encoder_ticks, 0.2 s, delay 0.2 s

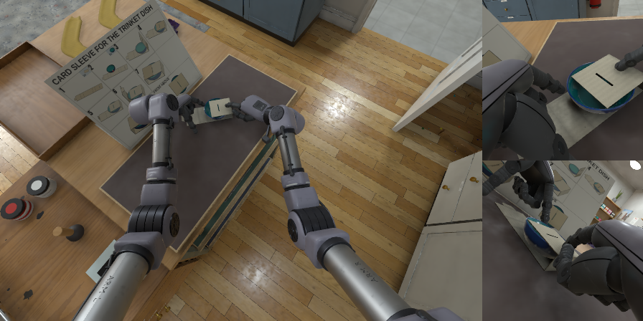R joints 31 -8 66 45 -53 -60, 672 -46 20, 33 35 -88, 60 64 48, 0, tips 33 78 94, 26 110 121, 5 40 64, -11 38 59, -27 36 54. L joints 38 -6 62 21 -68 -1, 671 115 37, -11 -41 -91, -98 17 4, 71, tips 15 12 123, 26 -105 124, 5 -43 74, -11 -40 66, -27 -38 59. Torso joints 479. Base. Camera 216 -5 727, 36 -3 -93, -9 -100 0
2395,1957,2800,2565,1447,1369,0,33,78,94,26,110,121,5,40,64,-11,38,59,-27,36,54,2481,1981,2759,2290,1276,2038,71,15,12,123,26,-105,124,5,-43,74,-11,-40,66,-27,-38,59,479,0,0,2048

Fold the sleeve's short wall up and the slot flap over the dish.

2393,1954,2807,2549,1441,1380,0,33,78,95,25,102,124,5,41,64,-12,37,60,-27,36,54,2455,1981,2802,2287,1258,2043,71,15,12,123,26,-105,124,5,-43,74,-12,-41,65,-27,-38,59,479,0,0,2048
